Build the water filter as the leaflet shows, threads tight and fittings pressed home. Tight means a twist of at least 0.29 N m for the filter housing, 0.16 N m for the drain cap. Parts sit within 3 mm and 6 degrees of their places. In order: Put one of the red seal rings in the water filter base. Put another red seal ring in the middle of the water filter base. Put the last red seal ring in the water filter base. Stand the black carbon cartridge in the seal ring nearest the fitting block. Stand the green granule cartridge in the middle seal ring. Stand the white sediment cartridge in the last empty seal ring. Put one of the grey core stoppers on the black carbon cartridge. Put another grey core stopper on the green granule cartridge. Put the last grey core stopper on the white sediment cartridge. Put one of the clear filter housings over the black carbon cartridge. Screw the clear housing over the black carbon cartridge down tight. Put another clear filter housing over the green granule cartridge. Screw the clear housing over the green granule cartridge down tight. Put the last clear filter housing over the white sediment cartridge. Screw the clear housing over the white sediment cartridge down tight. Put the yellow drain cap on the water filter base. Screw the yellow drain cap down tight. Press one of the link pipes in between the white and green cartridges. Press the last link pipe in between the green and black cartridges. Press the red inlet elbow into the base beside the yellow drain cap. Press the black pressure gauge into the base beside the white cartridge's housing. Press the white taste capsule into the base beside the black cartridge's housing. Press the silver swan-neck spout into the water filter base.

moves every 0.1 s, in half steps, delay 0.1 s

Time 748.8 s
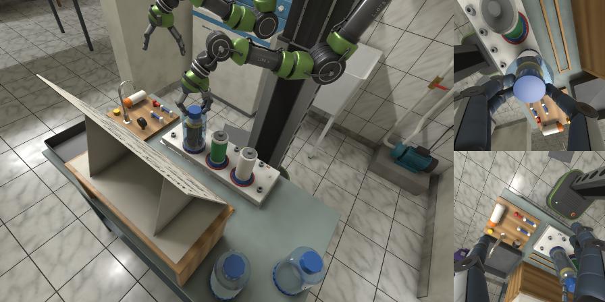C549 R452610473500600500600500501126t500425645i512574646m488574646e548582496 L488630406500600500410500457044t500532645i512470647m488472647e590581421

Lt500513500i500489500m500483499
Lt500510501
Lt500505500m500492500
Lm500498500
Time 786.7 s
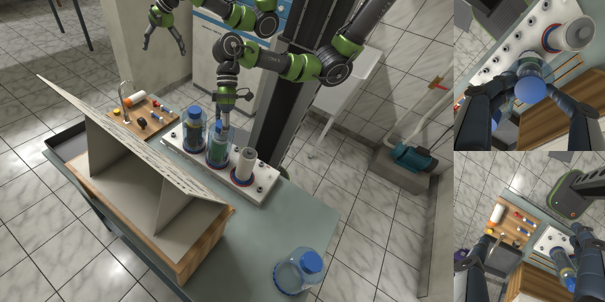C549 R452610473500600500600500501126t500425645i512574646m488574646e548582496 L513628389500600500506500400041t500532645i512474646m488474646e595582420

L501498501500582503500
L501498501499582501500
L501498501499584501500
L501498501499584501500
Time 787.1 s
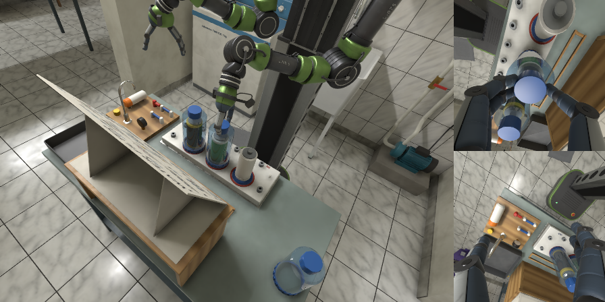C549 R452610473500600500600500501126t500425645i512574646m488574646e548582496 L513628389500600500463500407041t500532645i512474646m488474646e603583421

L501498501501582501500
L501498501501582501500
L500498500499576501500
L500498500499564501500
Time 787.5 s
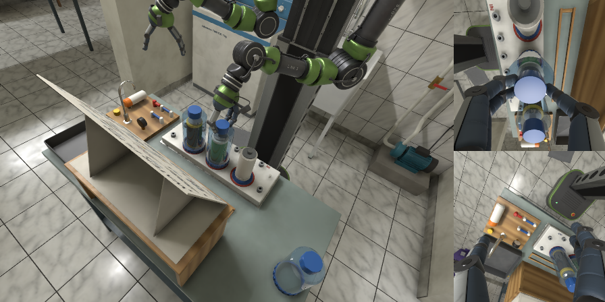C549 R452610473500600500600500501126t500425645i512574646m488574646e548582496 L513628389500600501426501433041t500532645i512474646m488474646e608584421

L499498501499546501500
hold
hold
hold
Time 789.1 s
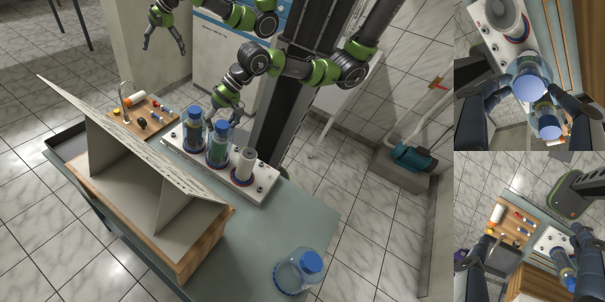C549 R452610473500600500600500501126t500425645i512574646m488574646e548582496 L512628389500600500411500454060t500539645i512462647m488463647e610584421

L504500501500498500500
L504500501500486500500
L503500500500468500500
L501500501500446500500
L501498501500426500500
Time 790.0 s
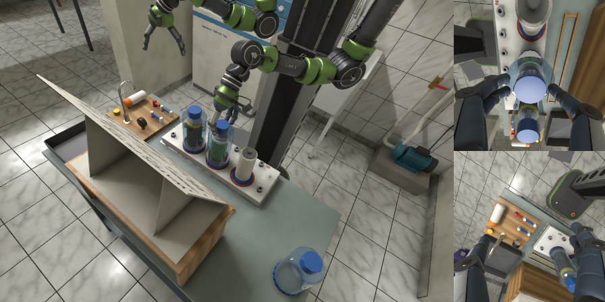C549 R452610473500600500600500501126t500425645i512574646m488574646e548582496 L513628389500600501443501418061t500539646i512461647m488462647e607584421

L501498501499404499500
L500498500499404499500
L501496501499404499500
L501498501499406499500
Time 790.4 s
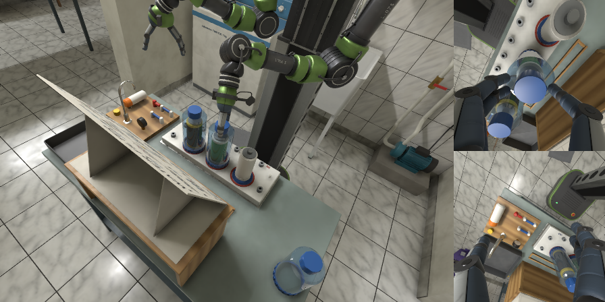C549 R452610473500600500600500501126t500425645i512574646m488574646e548582496 L513628389499600501492501400061t500539646i512461647m488462647e599582420

L501498501500418500500
L503498500499432499500
L503498500500450500500
L503498500500464500500
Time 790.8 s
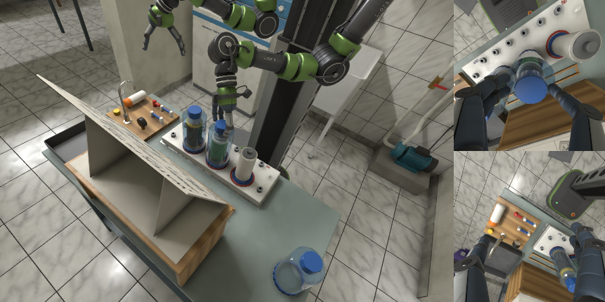C549 R452610473500600500600500501126t500425645i512574646m488574646e548582496 L512628389499600500537500407061t500539646i512461647m488462647e591581419

L503498500500478500500
L503498500
hold
Lt500496500i500504500m500504500
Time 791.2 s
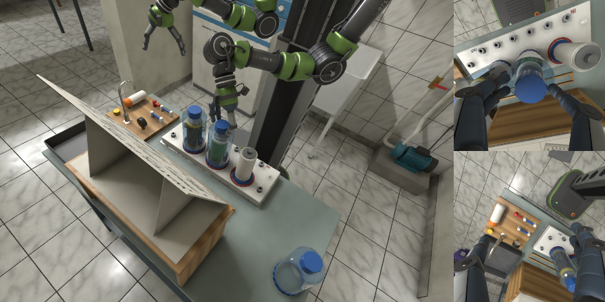C549 R452610473500600500600500501126t500425645i512574646m488574646e548582496 L512628389499600500552500414061t500539646i512461647m488462647e589580418

Lt500495500i500505500m500505500
Lt500495500i500505500m500505500
Lt500495500i500505500m500505500
Lt500495500i500505500m500505500
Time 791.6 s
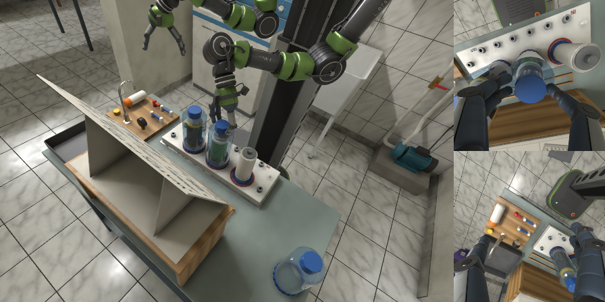C549 R452610473500600500600500501126t500425645i512574646m488574646e548582496 L512628389500600500552500415053t500535646i512465647m488466647e588580418

Lt500499500i500505500m500505500
Lt500501500i500505500m500505500
Lt500501500i500505500m500505500
Li500505500m500505500
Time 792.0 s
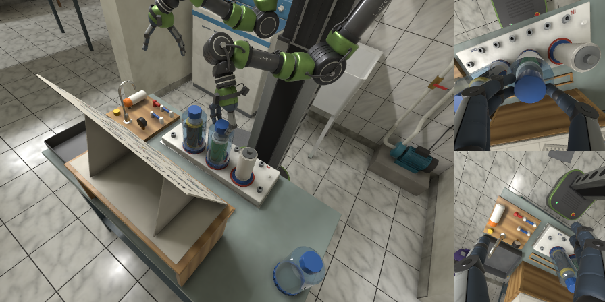C549 R452610473500600500600500501126t500425645i512574646m488574646e548582496 L513628389500600500552500415046t500534646i512471647m488471647e588580418

Li500505500m500501500
Lt500498500i500501500m500501500
L503500500500508500500t500492499i500504499m500505499
L503500500500516500500t500486496i500508497m500510497
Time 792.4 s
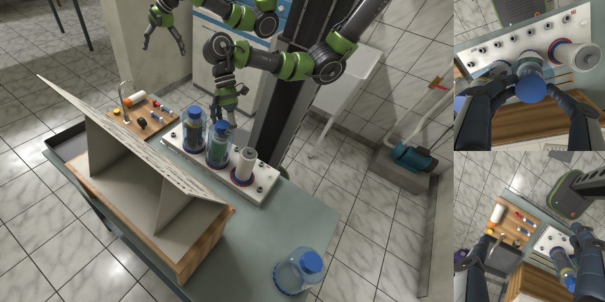C549 R452610473500600500600500501126t500425645i512574646m488574646e548582496 L512628389500600500552500415044t500535646i512474647m488473647e588580418

L503500500500526500500t500483495i500512496m500513496
L501500501500536500500t500485496
L501500501500550500500t500485497i500513497m500513497
L501500501500564500500
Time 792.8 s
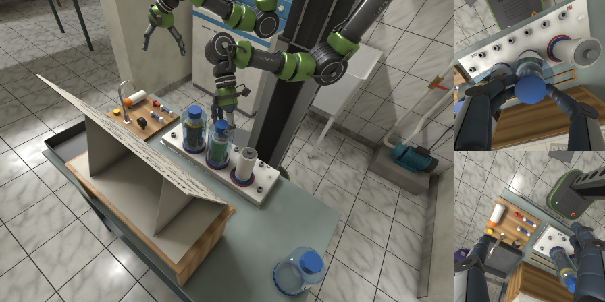C549 R452610473500600500600500501126t500425645i512574646m488574646e548582496 L513628389500600500542500409041t500532645i512474646m488474646e590580419

L503498500499576501500i500512497
L503498500499580501500
L503498500499582501500
L503498500499582501500
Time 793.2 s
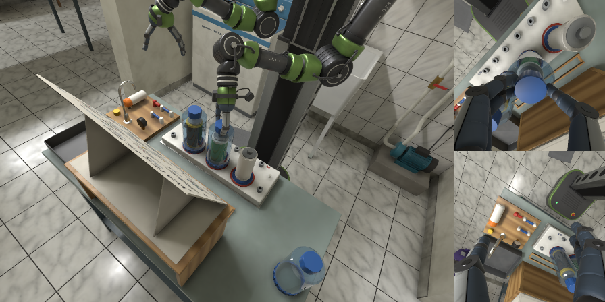C549 R452610473500600500600500501126t500425645i512574646m488574646e548582496 L513628389500600500506500400041t500532645i512475646m488474647e596582420

L501498501499582501500
L501498501499582501500
L501498501500582500500
L500498500501584501500
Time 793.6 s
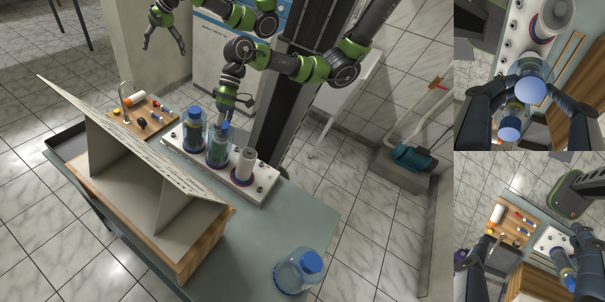C549 R452610473500600500600500501126t500425645i512574646m488574646e548582496 L513628389500600500462500407041t500532645i512475646m488474647e604583421

L500498500501584501500
L499498501500580503500
L499498501500570503500
L499498501499556501500
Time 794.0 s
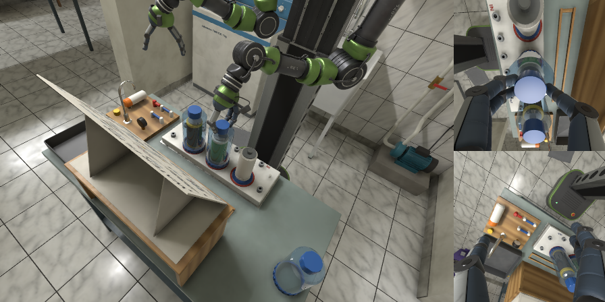C549 R452610473500600500600500501126t500425645i512574646m488574646e548582496 L513628389501600501426501433041t500532645i512474647m488474647e608584421

L499498501499536501500
hold
hold
hold
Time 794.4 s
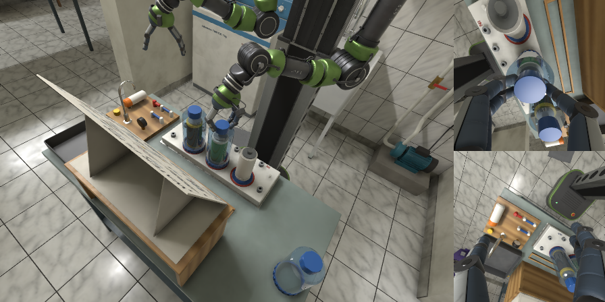C549 R452610473500600500600500501126t500425645i512574646m488574646e548582496 L513628389500600500412500453041t500532645i512474647m488474647e610584421

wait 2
Lt500493498i500507498m500507498
Lt500501500i500501500m500501500
Lt500502500i500499500m500499500
Lt500503500i500498500m500498500
Lt500504500i500497500m500497500
Lt500507500i500490499m500490499
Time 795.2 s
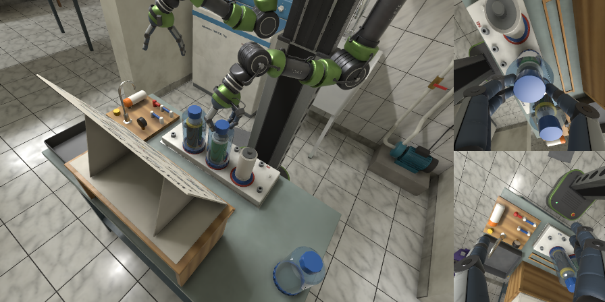C549 R452610473500600500600500501126t500425645i512574646m488574646e548582496 L513628389500600500411500454045t500534645i512471647m488471647e610584421

Lt500505500i500489499m500490499
Li500492499m500493499
Li500497500m500497500
hold
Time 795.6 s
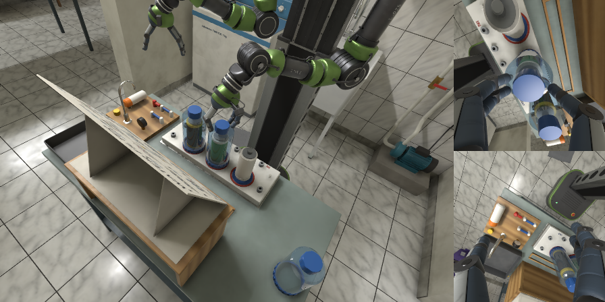C549 R452610473500600500600500501126t500425645i512574646m488574646e548582496 L512628389500600500411500454061t500539645i512461646m488462646e610584421

L504498501500492500500
L504498501500478500500i500501500
L504498501500458500500m500501500
L501500501500436500500
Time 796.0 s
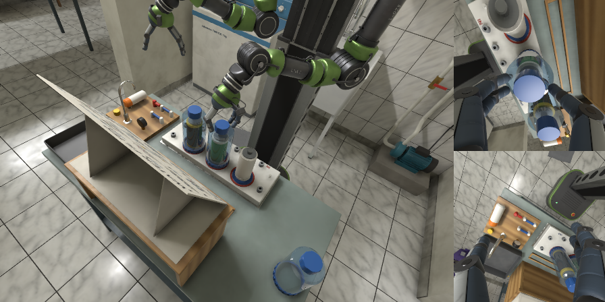C549 R452610473500600500600500501126t500425645i512574646m488574646e548582496 L513628389500600500414500448061t500539645i512461646m488461647e610584421

L501500501500418500500
L501500501500408500500
L501498501499404501500
L500498500499404501500
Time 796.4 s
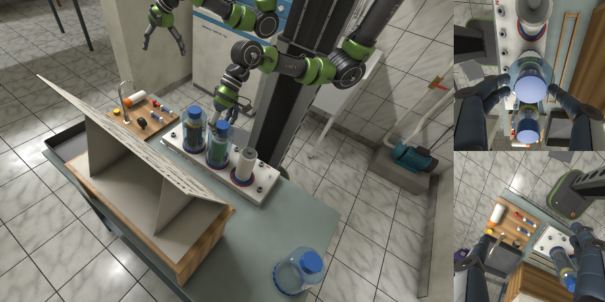C549 R452610473500600500600500501126t500425645i512574646m488574646e548582496 L513628389500600501443501418061t500539645i512461646m488461647e607584421

L500498500497404500500
L500498500499404499500
L501498501499404499500
L501498501500404500500
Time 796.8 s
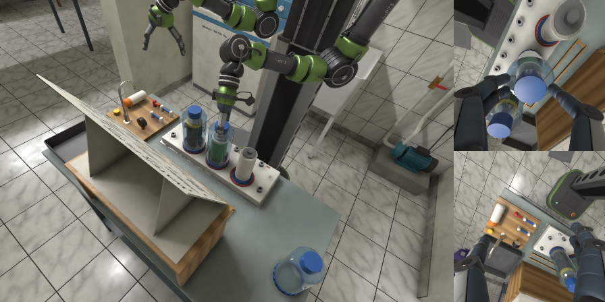C549 R452610473500600500600500501126t500425645i512574646m488574646e548582496 L512628389499600500492500400061t500539645i512461646m488461647e600583420

L503498500500412500500
L503498500499424499500
L504498501499442499500
L503498500499456499500
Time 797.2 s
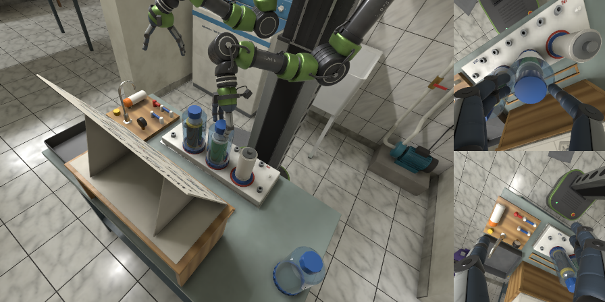C549 R452610473500600500600500501126t500425645i512574646m488574646e548582496 L512628389499600500537500407061t500539645i512461646m488461647e592581419

L503500500500472500500
L503498500500484500500
hold
hold
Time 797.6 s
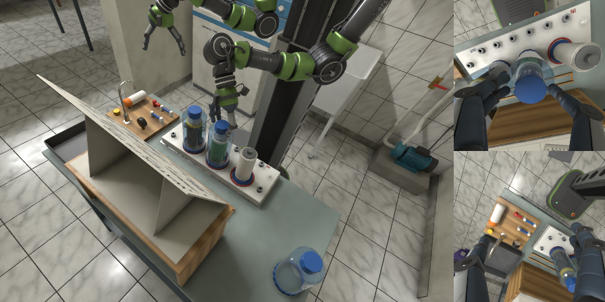C549 R452610473500600500600500501126t500425645i512574646m488574646e548582496 L513628389499600499552500414061t500539645i512461646m488461647e589580418

Lt500495500i500505500m500505500
L501500501
Lt500495500i500505500m500505500
Lt500495500i500505500m500505500
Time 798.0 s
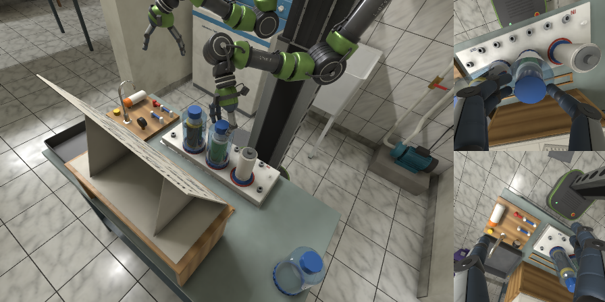C549 R452610473500600500600500501126t500425645i512574646m488574646e548582496 L513628389500600499552500415053t500536645i512465646m488465647e589580418

Lt500495500i500505500m500505500
Lt500501500i500505500m500505500
Lt500501500i500505500m500505500
Li500505500m500505500
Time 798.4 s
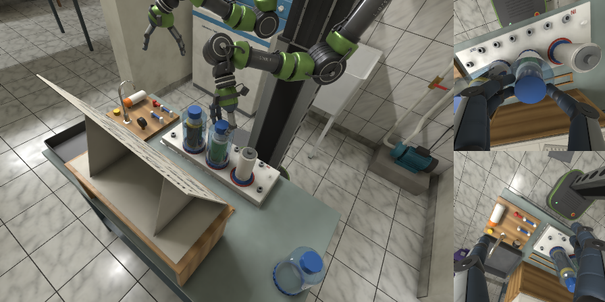C549 R452610473500600500600500501126t500425645i512574646m488574646e548582496 L513628389500600499552500415046t500534645i512470646m488471647e589580418

Li500505500m500505500
Li500504500m500501500
L503500500500504500500i500500501m500501500
L504500498500512500500t500493499i500503499m500505499
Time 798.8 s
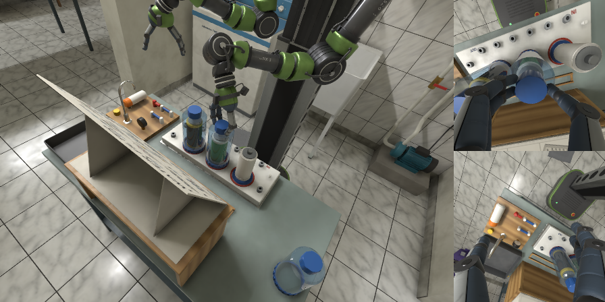C549 R452610473500600500600500501126t500425645i512574646m488574646e548582496 L512628389500600499552500415044t500535645i512474647m488473647e588580418

L504500498500520500500t500487498i500508498m500510498
L503500500500530500500t500484496i500512496m500513496
L503500500500542500500
L501500501500558500500t500485496i500513496m500514496
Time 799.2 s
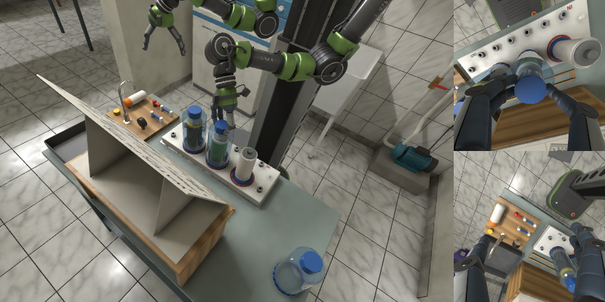C549 R452610473500600500600500501126t500425645i512574646m488574646e548582496 L513628389500600500542500409041t500532645i512474646m488474647e590580419

L503498500500572500500i500513497
L503498500500580500500
L503498500501582501500
L503498500500582503500
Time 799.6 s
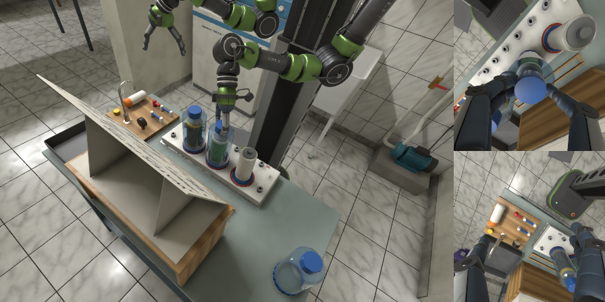C549 R452610473500600500600500501126t500425645i512574646m488574646e548582496 L513628389500600500506500400040t500532645i512475646m488474647e595582420

L501498501500582503500
L501498501499582501500
L500498500499582501500
L500498500499582501500
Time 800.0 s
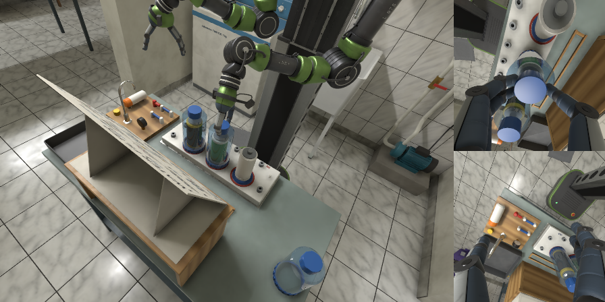C549 R452610473500600500600500501126t500425645i512574646m488574646e548582496 L513629389500600501462501407040t500532645i512475647m488474647e603583421

L500498500499582501500
L500498500500582503500
L500498500500576503500
L500498500500564503500
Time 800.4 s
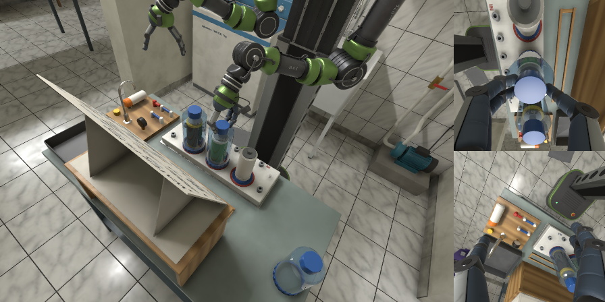C549 R452610473500600500600500501126t500425645i512574646m488574646e548582496 L513629389500600501426501433040t500532645i512474647m488474647e608584421

L500498500499546501500
L499496501499528501500
hold
hold
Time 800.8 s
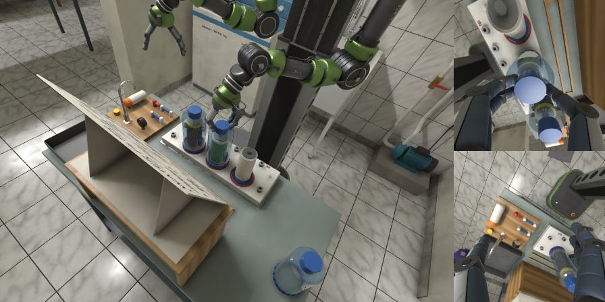C549 R452610473500600500600500501126t500425645i512574646m488574646e548582496 L513629389500600500412500453040t500532645i512474647m488474647e610584421

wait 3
Lt500493499i500507499m500507499
Lt500499500i500501500m500501500
Lt500502500i500499500m500499500
Lt500503500i500498500m500498500
Lt500504500i500497500m500497500
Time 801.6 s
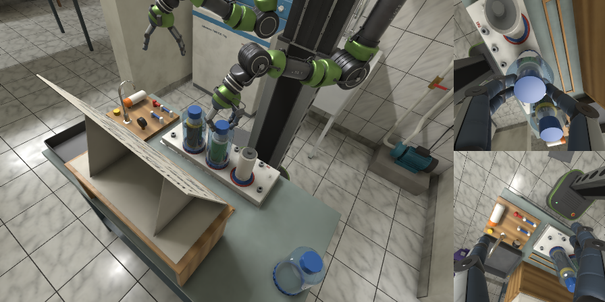C549 R452610473500600500600500501126t500425645i512574646m488574646e548582496 L513628389500600500411500454043t500533645i512472647m488472647e611584421

Lt500508500i500489499m500490499
Lt500505500i500488499m500489499
Li500491499m500493499
L504500501i500498500
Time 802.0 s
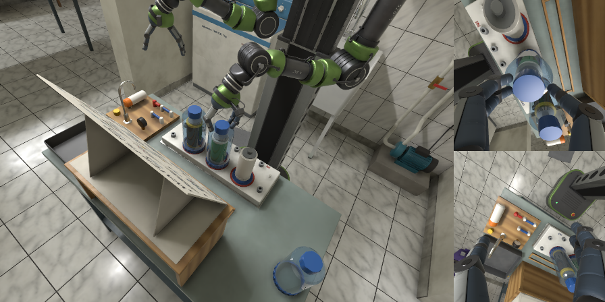C549 R452610473500600500600500501126t500425645i512574646m488574646e548582496 L512628389499600500411500454059t500539645i512463647m488464647e610584421

hold
L504500501500492500500
L503500500500478500500
L501500501500456500500t500500501
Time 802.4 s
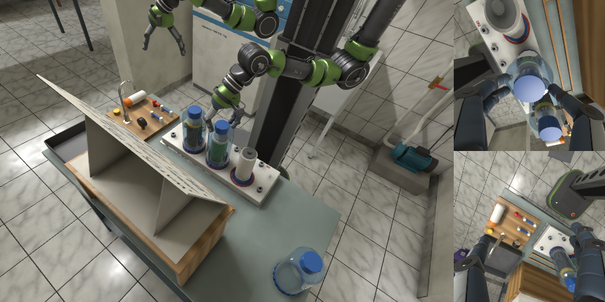C549 R452610473500600500600500501126t500425645i512574646m488574646e548582496 L513628389500600500412500452061t500539645i512461647m488461646e610584421

L501498501500434500500
L501498501500418500500
L501498501500410500500
L501500501500406500500
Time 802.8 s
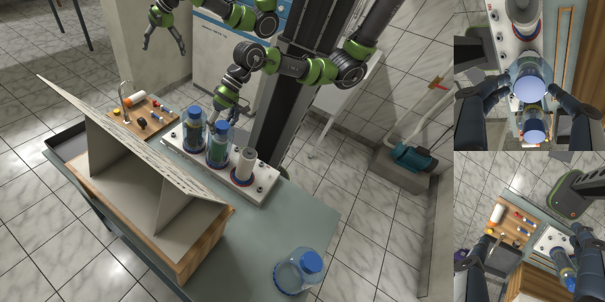C549 R452610473500600500600500501126t500425645i512574646m488574646e548582496 L513628389500600501433500426061t500540646i512461647m488461646e609584421

L501498501499404501500
L501498501499402499500
L501498501499402499500
L501498501499404499500
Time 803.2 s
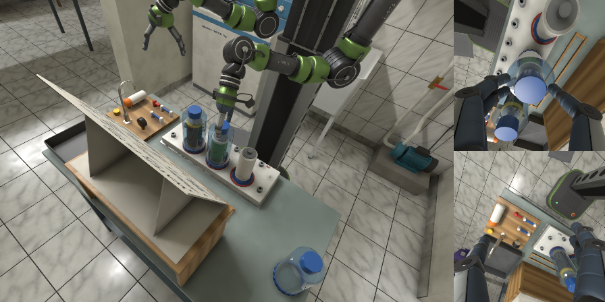C549 R452610473500600500600500501126t500425645i512574646m488574646e548582496 L513629389500600501479501402061t500539646i512461647m488461646e602583421

L501498501499404499500
L501496499499412499500
L501498499500426500500
L503498500500442500500
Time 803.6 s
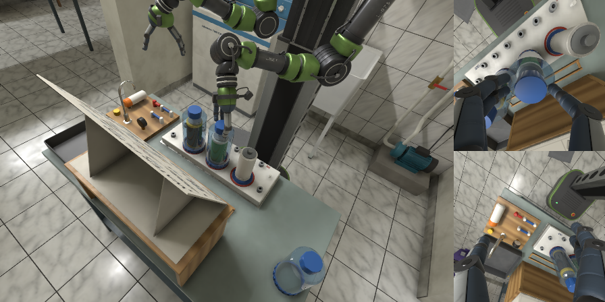C549 R452610473500600500600500501126t500425645i512574646m488574646e548582496 L513628389500600500529500404061t500539646i512461647m488461646e594581419

L503498500500456500500
L503498500500470500500
hold
hold
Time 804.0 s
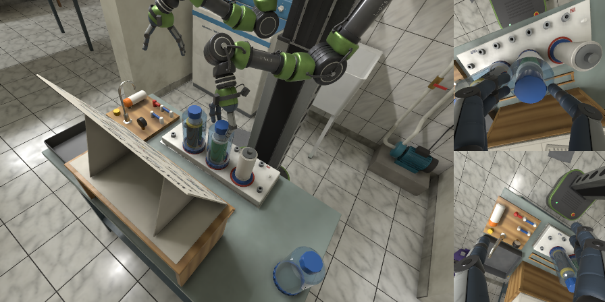C549 R452610473500600500600500501126t500425645i512574646m488574646e548582496 L513628389499600500551500414061t500539646i512461647m488461646e589580418

hold
Lt500495500i500505500m500505501
hold
Lt500495500i500505500m500505500
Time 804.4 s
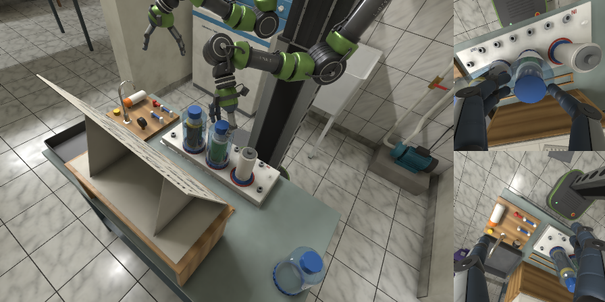C549 R452610473500600500600500501126t500425645i512574646m488574646e548582496 L512628389499600500552500415057t500537646i512463647m488463647e589580418

Lt500495500i500505500m500505500
Lt500494500i500505500m500505500
Lt500494500i500505500m500505500
Lt500500499i500505500m500505500
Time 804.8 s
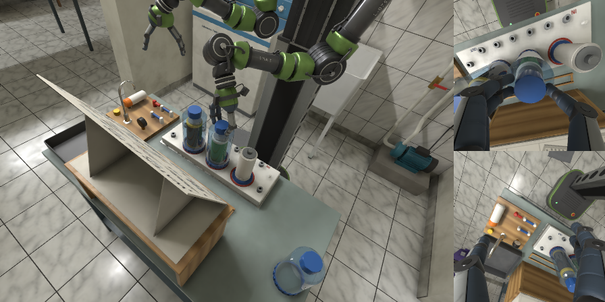C549 R452610473500600500600500501126t500425645i512574646m488574646e548582496 L513628389499600500552500415046t500532646i512469647m488469647e589580418

Li500505500m500506500
Li500505500
Lt500496499i500502499m500502499
Lt500489498i500505498m500505498
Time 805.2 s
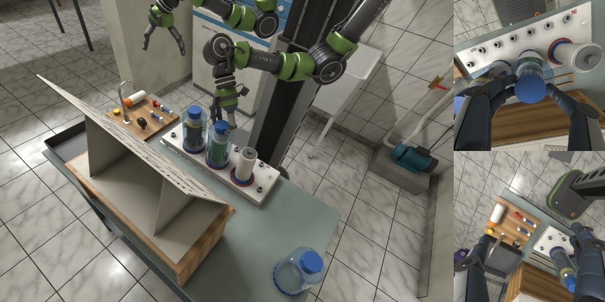C549 R452610473500600500600500501126t500425645i512574646m488574646e548582496 L512628389499600500552500415043t500534645i512473647m488473647e589580418

Lt500483496i500509497m500509497
L503498500500504500500t500482495i500510497m500510497
L501500501500512500500t500484496i500511497m500511497
L502500504500522500500
